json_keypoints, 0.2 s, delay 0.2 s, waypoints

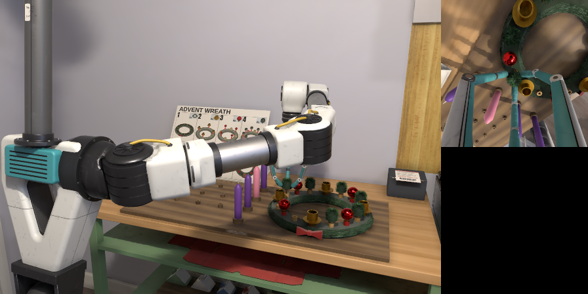R 641 -386 935, 0 3 -100, -98 -19 -1, 33, tips 0 -24 199, 20 11 199, -19 11 199. Base. Camera -540 -656 1371, 89 38 -25, 39 -92 -1
{"arm": {"points": [640.8, -389.9, 1054.8, 666.9, -380.9, 935.0, 615.0, -391.2, 934.6], "thumb": [0.0, -24.1, 198.5], "index": [19.5, 11.2, 198.9], "middle": [-18.8, 11.1, 198.9]}, "base": [0.0, 0.0, 0.000]}

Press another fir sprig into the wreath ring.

{"arm": {"points": [640.7, -390.8, 1049.2, 659.9, -383.1, 929.4, 622.2, -390.6, 929.1], "thumb": [0.0, -7.3, 194.1], "index": [-4.2, -2.2, 189.9], "middle": [4.7, -1.9, 189.2]}}
